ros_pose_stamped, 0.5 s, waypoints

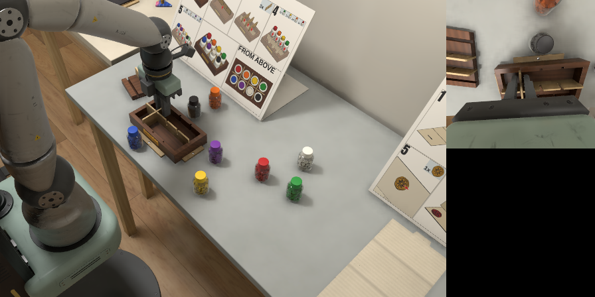R 376 44 838, 0 0 -100, 0 -100 0, 14. Base. Camera -57 -635 1624, 44 47 -76, 73 -68 1
pose: {position: {x: 0.3760, y: 0.0440, z: 0.8375}, orientation: {x: 1.000, y: -0.001, z: -0.002, w: 0.000}}
gripper: {position: 0.0139}
base: {forward: 0.0000, left: 0.0000, turn_left: 0.000}

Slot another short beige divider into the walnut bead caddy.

pose: {position: {x: 0.3766, y: 0.0447, z: 0.8576}, orientation: {x: 1.000, y: 0.008, z: -0.002, w: 0.000}}
gripper: {position: 0.0179}
base: {forward: 0.0000, left: 0.0002, turn_left: 0.000}
